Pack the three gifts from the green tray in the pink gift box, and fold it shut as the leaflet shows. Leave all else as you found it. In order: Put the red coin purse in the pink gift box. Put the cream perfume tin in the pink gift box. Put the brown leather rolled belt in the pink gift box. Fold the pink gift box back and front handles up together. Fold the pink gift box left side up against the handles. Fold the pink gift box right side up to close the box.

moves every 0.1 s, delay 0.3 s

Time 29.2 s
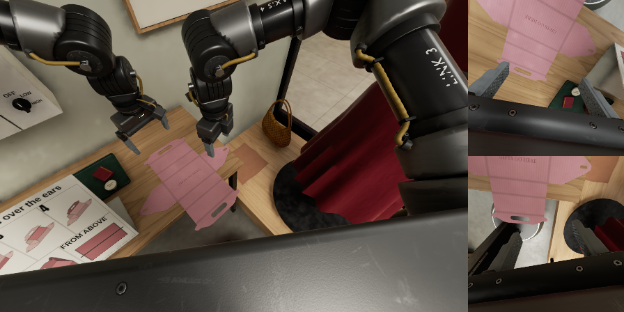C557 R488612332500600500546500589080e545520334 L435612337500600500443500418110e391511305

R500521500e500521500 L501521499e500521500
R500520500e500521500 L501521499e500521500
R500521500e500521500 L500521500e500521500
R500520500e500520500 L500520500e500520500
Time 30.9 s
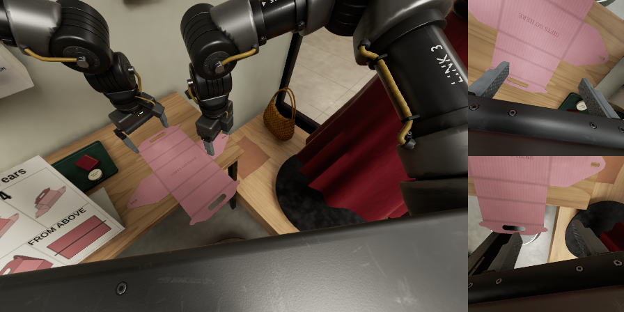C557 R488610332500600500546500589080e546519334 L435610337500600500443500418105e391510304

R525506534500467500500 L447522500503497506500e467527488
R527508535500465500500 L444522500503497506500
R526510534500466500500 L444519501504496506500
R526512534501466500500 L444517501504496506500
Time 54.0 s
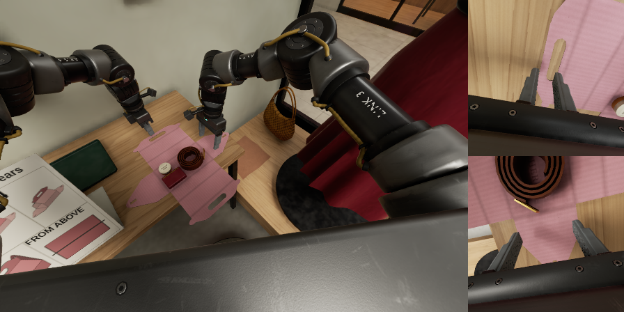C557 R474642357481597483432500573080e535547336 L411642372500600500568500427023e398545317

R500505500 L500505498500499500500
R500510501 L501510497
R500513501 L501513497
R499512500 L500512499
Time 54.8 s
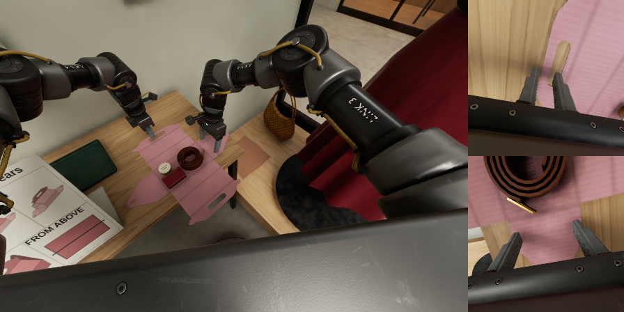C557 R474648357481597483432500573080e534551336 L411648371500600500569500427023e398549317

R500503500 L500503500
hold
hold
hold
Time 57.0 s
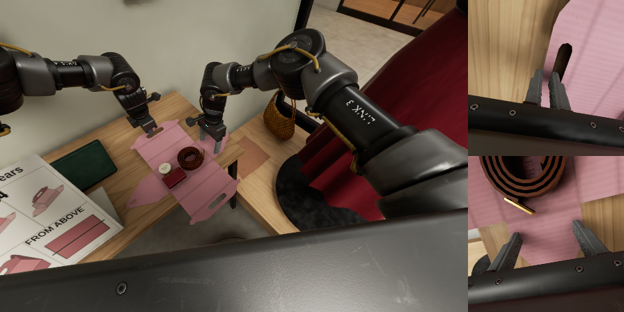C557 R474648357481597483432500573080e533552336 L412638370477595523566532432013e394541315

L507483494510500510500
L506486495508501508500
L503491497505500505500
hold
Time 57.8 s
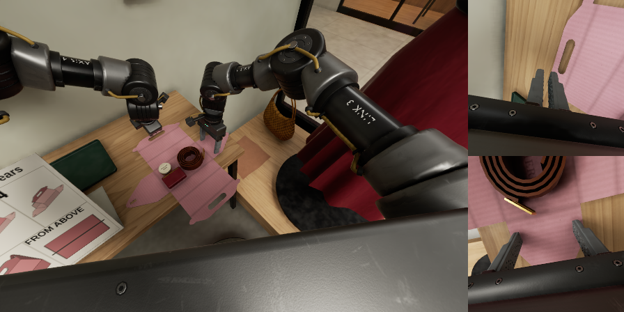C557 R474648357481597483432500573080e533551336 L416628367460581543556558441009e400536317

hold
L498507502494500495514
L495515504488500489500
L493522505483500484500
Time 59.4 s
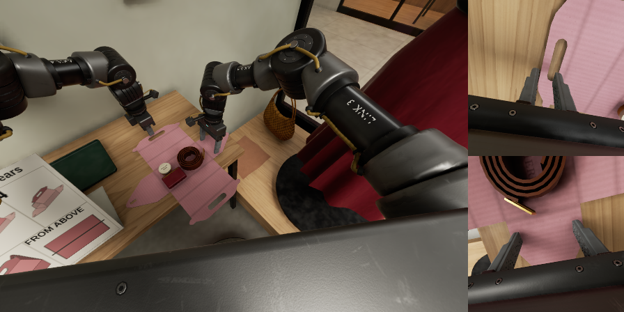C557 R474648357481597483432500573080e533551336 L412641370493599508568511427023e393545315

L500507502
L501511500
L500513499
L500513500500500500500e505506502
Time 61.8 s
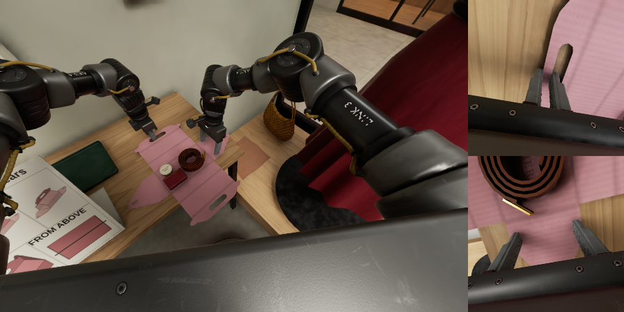C557 R474650357481597483432500573080e533553336 L411649371494600506568509427013e395552316

L504480497513501512500
L505480496513500512500
L506479495512500512500e511484504
L507480494511500512500
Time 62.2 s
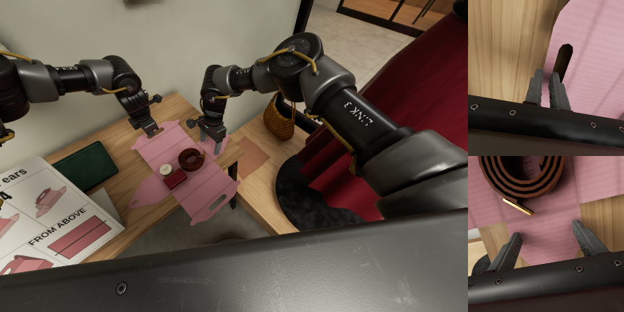C557 R474651357481597483432500573080e533553336 L413640370476593526564536432013e392545315

L507482494510501510500
R500501500 L506486494508501508500
L504491495505500506500e513493504
L501497497
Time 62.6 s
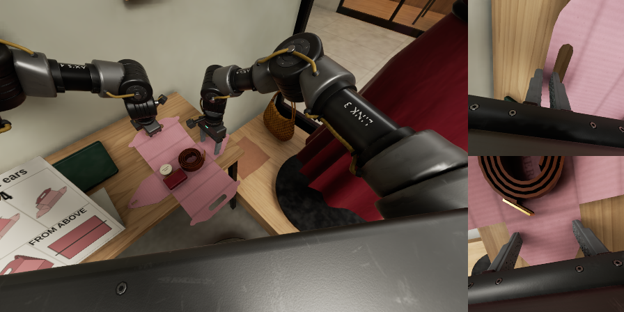C557 R474651357481597483432500573080e533553336 L415632367462583541557556439013e397540316

L498504501496500497500e497497498
R500499500 L496510504492500492500
R500489499 L495516506489500490500
R502479497500500500460 L494518506487500488500
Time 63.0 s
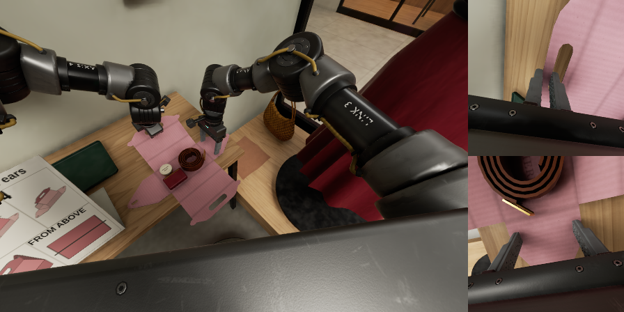C557 R474650357481597483432500573080e533552336 L415631367462583541557556440013e399537317

R507475485500499498460 L495519505486500487500
R514477471500499495460 L495519504487500487511
R519486459501499492460 L497518504489501488500
R523494453501500491469e512484502 L497516503490500490500
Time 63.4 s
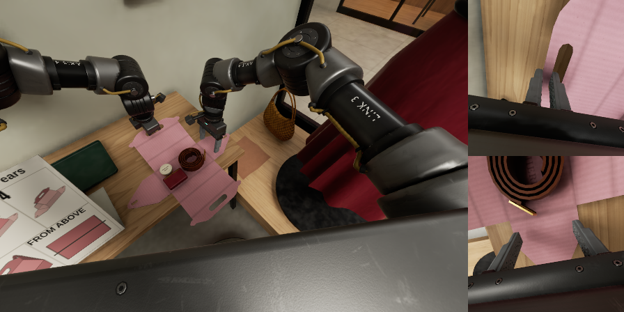C557 R475643354482597483432500573069e537547337 L413638369475593526564536432013e394541315

R524497448501500491500 L498512502
R525497445501499491500 L499508501
R522499443501499490500 L500504500501500501500
R516502442500499490500e482498495 L500503500502500501500
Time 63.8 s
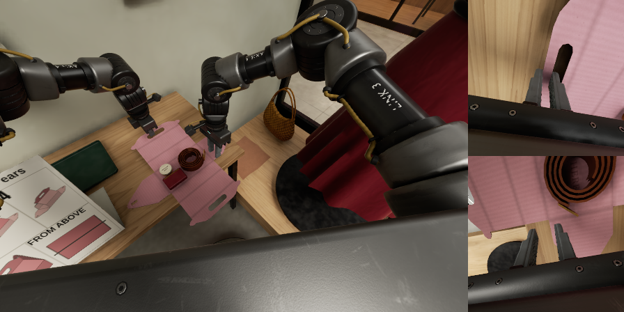C557 R485639333495599485432507573023e542540338 L412645370488598512567517428018e394547315

R508507443499499490500 L499506500502500502500
R502511447499499491500 L498509501502500502500
R498511457499499493500 L499510501
R497508469499500495500 L499509501
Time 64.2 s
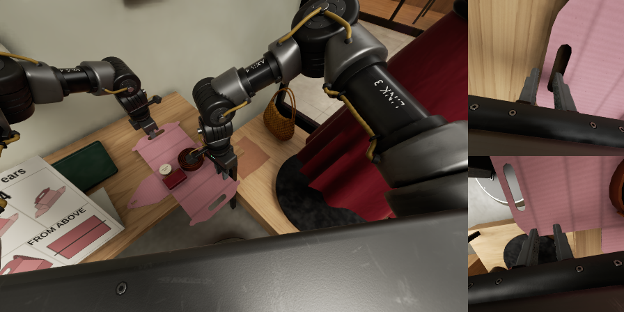C557 R490641310508599486432516572023e536539336 L412647371486598515567520428024e394548316

R498504484 L499505501
hold
hold
L501501500500500500487
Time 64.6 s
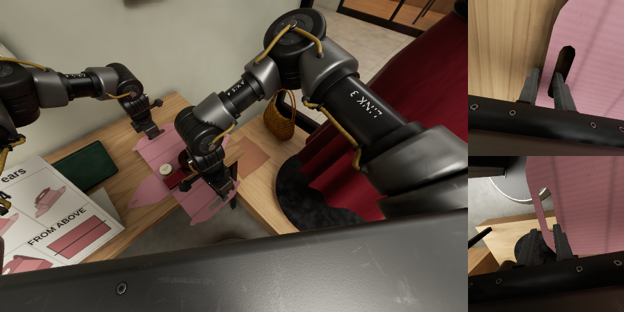C557 R489643300514598485433520572023e527544333 L411650371485598515567521429024e394551316

hold
hold
L500500500
hold
hold
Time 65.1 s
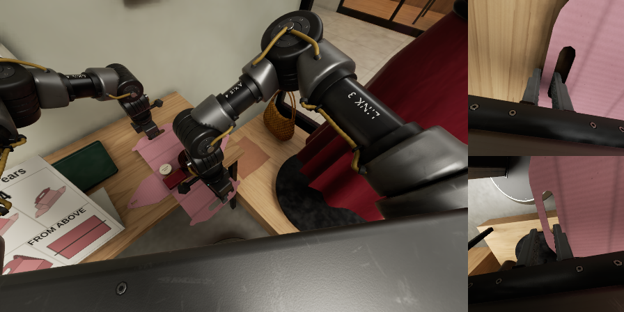C557 R489643299514598485433521571023e527544333 L411650371485598515567521429013e394551316

R502506498
R504512497
R505517495
R504518496
R503517496
R502514498
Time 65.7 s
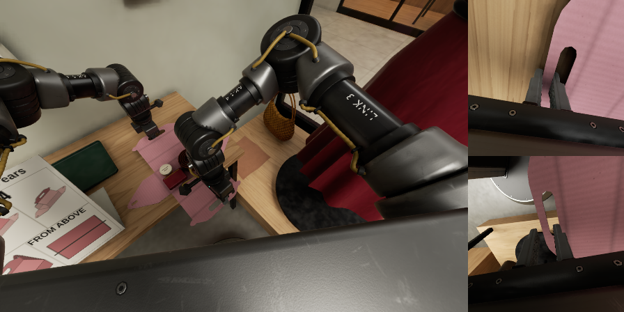C557 R490647299514598485433521571023e527547333 L411650371485598515567521429013e394551316

R502510498e497505499
R501506499500499500500
R501503499
hold
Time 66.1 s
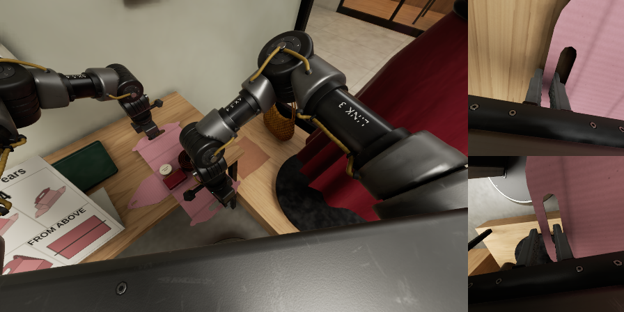C557 R491654297514598485433521571023e526553333 L411651371485598515567521429013e394551316

hold
R500500500500500500487
hold
R500500500
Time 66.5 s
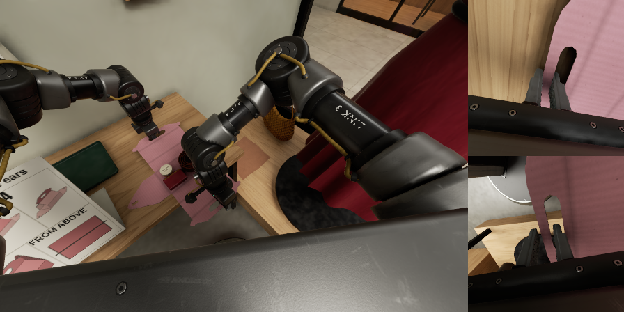C557 R492655297514598485433521571023e526553333 L411651371485598515567521429013e394552316

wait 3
R501494500 L501494499
R501487500 L502487499
R499479502 L504481498
R497473503 L505478496
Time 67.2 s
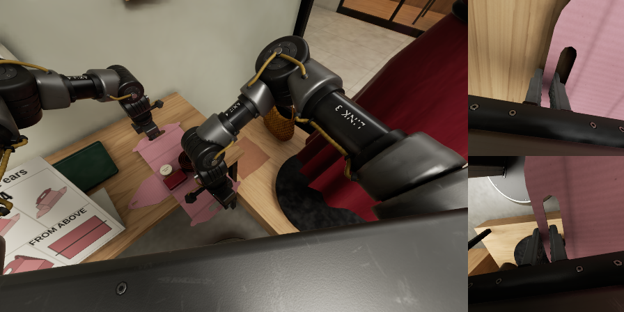C557 R492655297514598485433521571012e526553333 L411650371485598515567521429013e394551315

R494467506 L506475494500500500497
R492465509 L507473492e497479497
R489466512 L509472490
R488468513 L511474487
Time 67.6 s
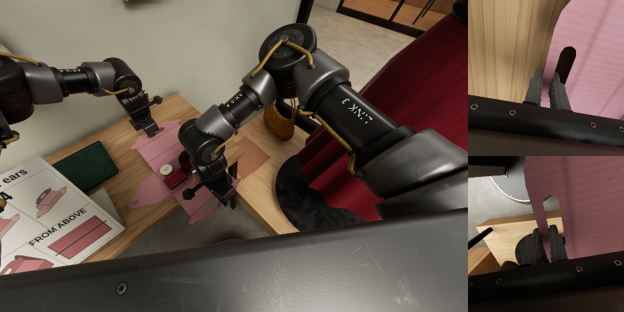C557 R491646298514598485433521571013e527545333 L413643370485598516567522429013e393546315

R485470515501500501500 L513474485499500499500
R482473517501500502504 L516474483498501498504
R481477519500501507500e508481499 L518476480499501493500
R481480521499502512500 L519479479501502488500
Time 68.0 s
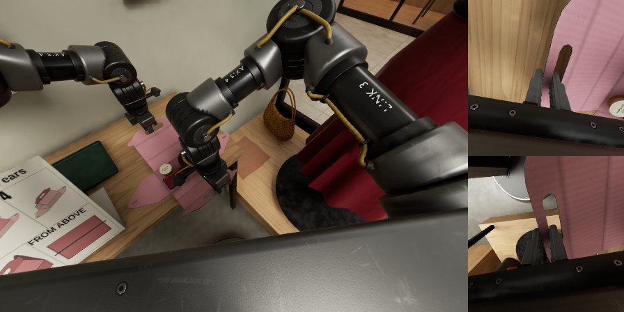C557 R486630304514598485433521571012e527534332 L417630365486598516567521429012e391537313

R481484523497502516497 L519483478503502485497
R480487523495502517500 L519487478504502483500
R481490522494502517500 L517490479505502482500e463504472
R484493519494501516495 L515493481505501483495
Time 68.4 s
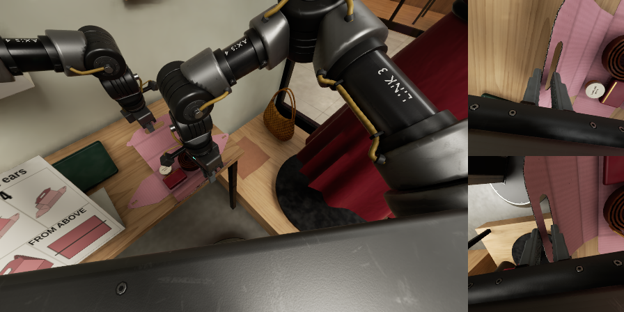C557 R479622311503599484432514572017e534528334 L424622358497598517568515428017e382533307

R487495516495501515500 L512495484505501486500
R490496514496501512500 L510496487505500488500
R493497511496500509500 L509497490504500491500
R494498508496500505500 L507498492503500495500
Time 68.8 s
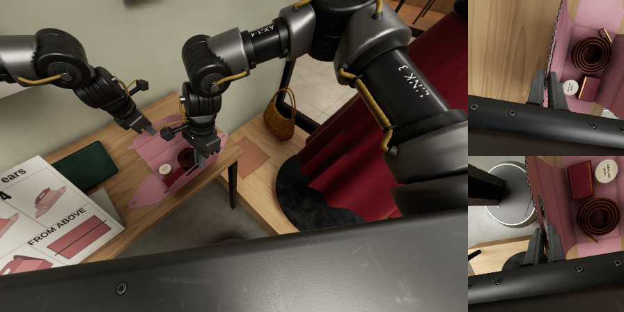C557 R471618320477594475431503572008e547533338 L431617348522594525568503427008e369535296

R496499504 L504499496
R498499502500500501500
R500500500 L501500500500500499500
hold
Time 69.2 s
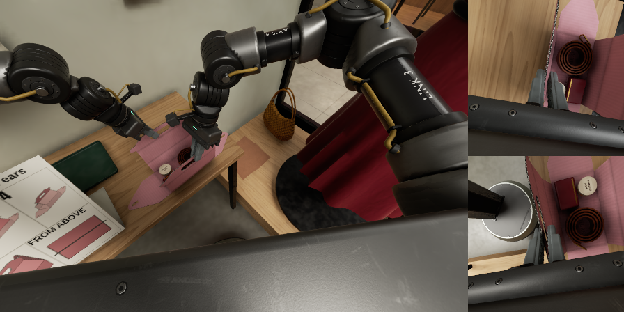C557 R469617323470591471431500573008e550536339 L434617345530591529569501427008e364538292

hold
R501498500500498500500 L499496499500498500500
R502496501500496500497 L497492498500496500497
R502496501500496500500 L498493498
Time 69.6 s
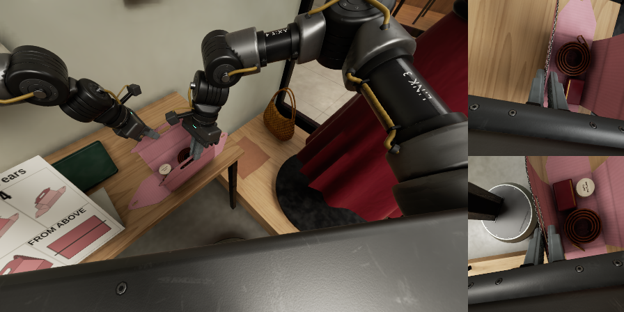C557 R469617324469591471431500572008e550536339 L434617345531591529569500427008e363538292

hold
R500499499500500500497
hold
hold
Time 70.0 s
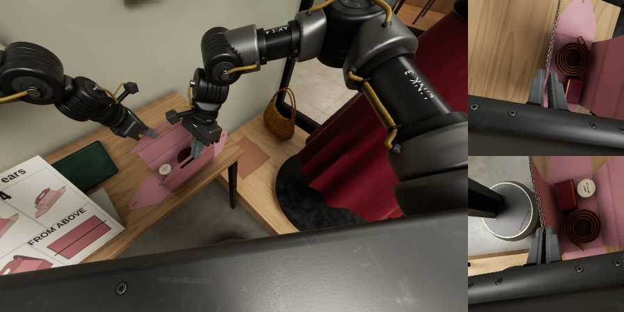C557 R469616324470591470428500569002e550535339 L433614345530591531571500430002e363537291

R500499501500500500506 L500500500500499500497
R497499504 L501501499
R493498508 L503501497
R489499512 L508502493
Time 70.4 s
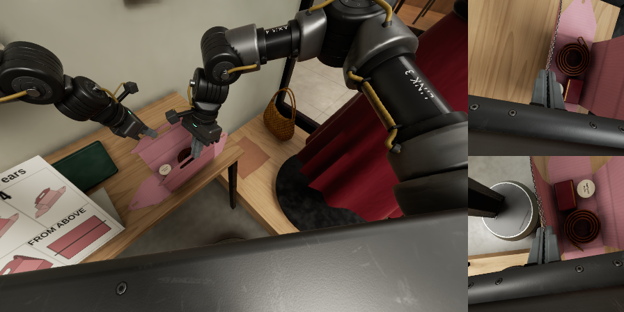C557 R469615324470591470428499570001e550535338 L433614345530591531572500430001e363537291

R485501515 L514504488
R484503515 L517506485
R483506515 L518509484
R483510515 L516512485499501500500
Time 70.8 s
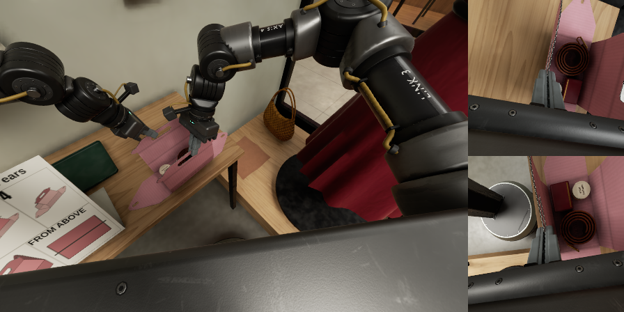C557 R466615327470591470428500569001e545535338 L435614343529590531572501431001e364536292

R484513514 L513515487
R487516512 L510518490
R490518509 L508521492
R494518506 L505521495e504509506
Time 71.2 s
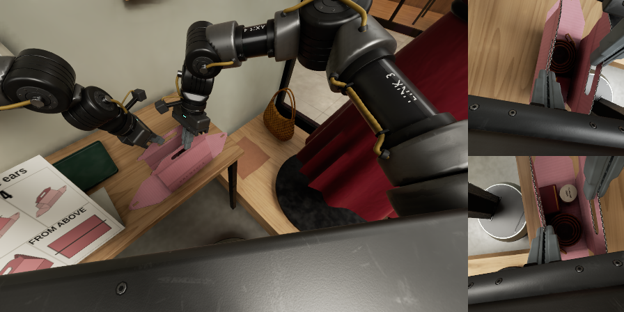C557 R459616334470590469428500569002e537536337 L441615337529590532572501431001e366537296

R497515504 L503516496
R499509502 L503509497
R500505501 L503505497
R500504500
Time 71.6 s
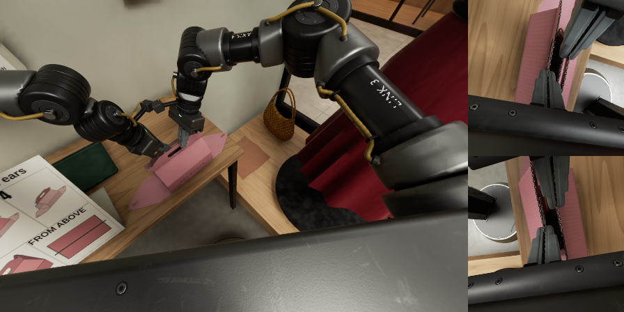C557 R456621337470590469428500569001e533539335 L445621333529590531572501431001e368540297

hold
hold
hold
R504495497500500500490
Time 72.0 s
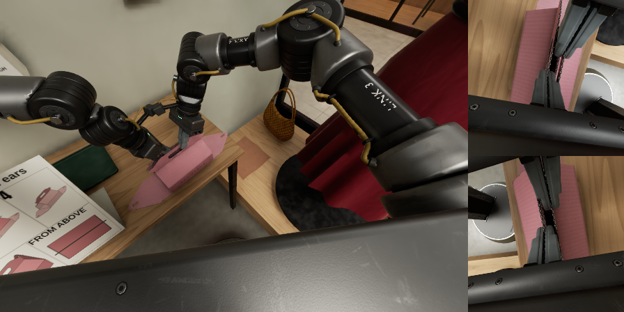C557 R455622338470590469428500570001e532540335 L446623333529590531572501430001e368541298

R507488494500499500519
R509484492 L499503500
R509483491500499500540
R505491494500500500537
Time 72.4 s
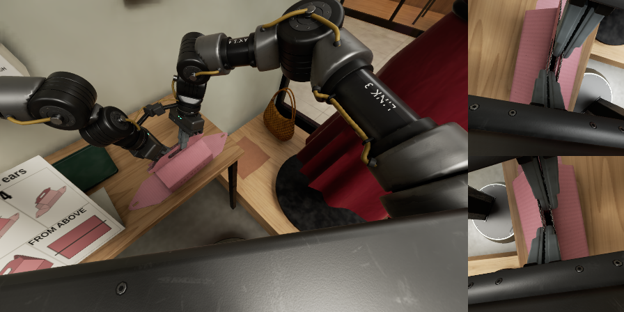C557 R456622337470590469428500570001e534539336 L446622333530590531572500430001e369540298

R501497498500500500500
hold
R500500501
R499499506
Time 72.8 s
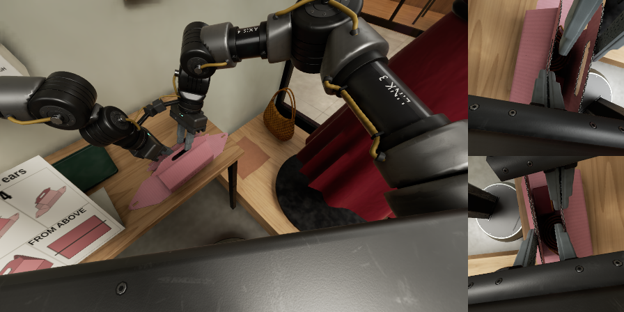C557 R458616334470590470428500569043e538536336 L446623333529590531571501430001e368541298

R498498511
R497499514
R497501514
R497506510
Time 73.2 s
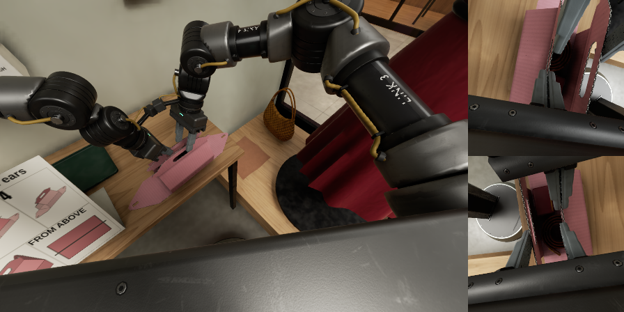C557 R458616336470590469428500569044e536536336 L446623333529590531571501430001e369541298

R497511505
R498514502 L499498500
R499515502e496506499 L498494501499499500500
R500513502 L497494502
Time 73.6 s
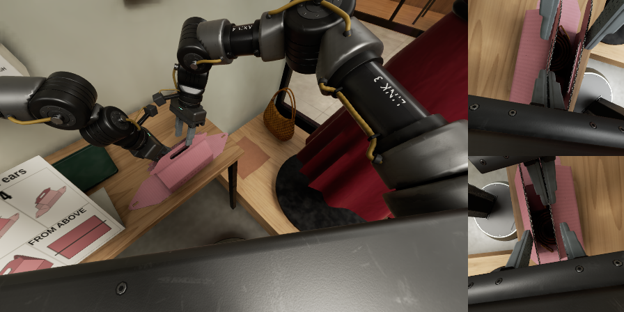C557 R457617340470590469428500569044e533537335 L446623333529590531571501430001e369541298

R499509501 L497496502499499500514
L497498501500499500512
hold
L500500500
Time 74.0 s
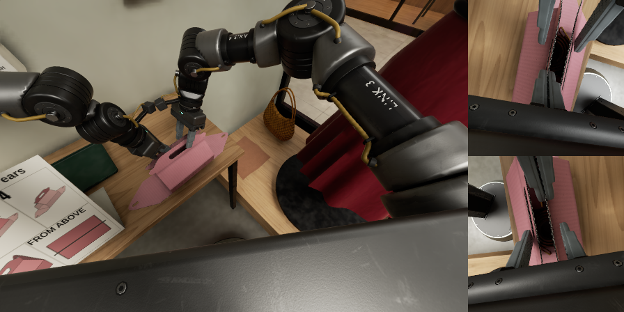C557 R456622341471590469428500569044e532539335 L445620333529590531572500430001e368539297

R500500500
hold
L500499500
L500494500
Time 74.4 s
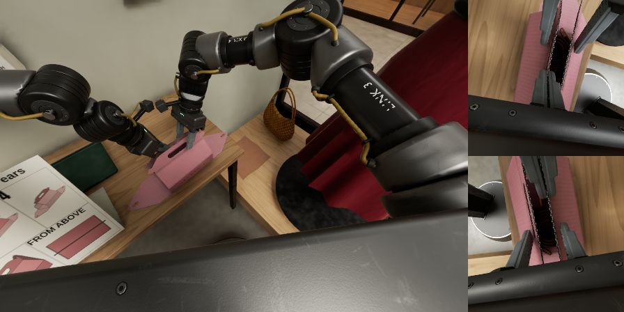C557 R456623341471590469428500569044e532539335 L445620334529590531572501431010e368539297

R500500500500500500490 L501487500499500501500
R500500500500500500490 L501481498496501504500
R500499500500500500490 L501479496493501507487
L500484492491500509500
